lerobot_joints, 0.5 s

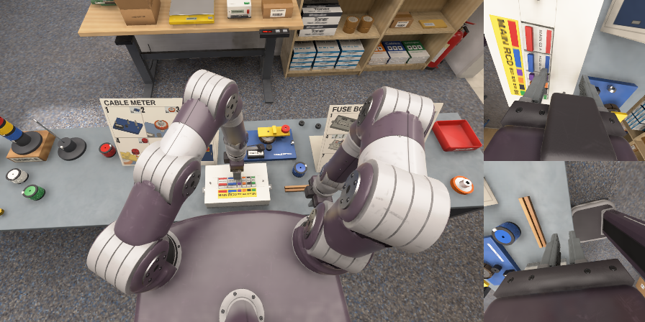R joints 27 5 81 98 1 -3 -117, 234 -280 110, 0 0 -100, -100 3 0, 20. L joints -32 66 -2 104 -2 12 121, 394 -17 88, 0 1 -100, 100 -4 0, 65. Torso joints 846. Base. Camera 6 -7 902, 46 -4 -89, -8 -100 0
{"right_j1.pos": 27.4, "right_j2.pos": 4.7, "right_j3.pos": 80.5, "right_j4.pos": 97.6, "right_j5.pos": 1.0, "right_j6.pos": -2.8, "right_j7.pos": -116.8, "right_grip.pos": 21, "left_j1.pos": -31.9, "left_j2.pos": 66.5, "left_j3.pos": -2.3, "left_j4.pos": 104.2, "left_j5.pos": -1.7, "left_j6.pos": 11.9, "left_j7.pos": 121.3, "left_grip.pos": 69, "t1.pos": 845.8, "forward.pos": 0.0, "left.pos": 0.0, "turn_left.pos": 0.0}

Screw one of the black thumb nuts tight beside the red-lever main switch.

{"right_j1.pos": 27.4, "right_j2.pos": 4.6, "right_j3.pos": 80.6, "right_j4.pos": 97.7, "right_j5.pos": 1.0, "right_j6.pos": -2.8, "right_j7.pos": -116.7, "right_grip.pos": 21, "left_j1.pos": -30.7, "left_j2.pos": 62.7, "left_j3.pos": -2.8, "left_j4.pos": 106.2, "left_j5.pos": -1.8, "left_j6.pos": 14.2, "left_j7.pos": 114.9, "left_grip.pos": 69, "t1.pos": 845.8, "forward.pos": 0.2, "left.pos": 0.0, "turn_left.pos": 0.0}
